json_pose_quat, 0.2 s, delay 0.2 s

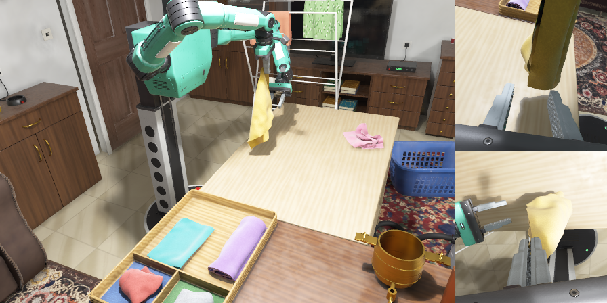R 499 18 1196, -1 20 -98, 7 -98 -20, 2. L 484 138 986, 9 -88 -47, -100 -10 0, 41. Base. Camera 1076 -1330 1668, -44 74 -51, 88 47 -7
{"right": {"position": [0.499, 0.018, 1.196], "rotation": [0.103, -0.994, -0.035, 0.003], "gripper": 0.002}, "left": {"position": [0.484, 0.138, 0.986], "rotation": [0.343, 0.635, -0.578, 0.381], "gripper": 0.041}, "base": [0.000, 0.000, 0.000]}

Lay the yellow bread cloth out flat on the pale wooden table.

{"right": {"position": [0.499, 0.019, 1.196], "rotation": [0.102, -0.994, -0.050, 0.005], "gripper": 0.000}, "left": {"position": [0.483, 0.137, 0.985], "rotation": [0.343, 0.636, -0.575, 0.382], "gripper": 0.036}}
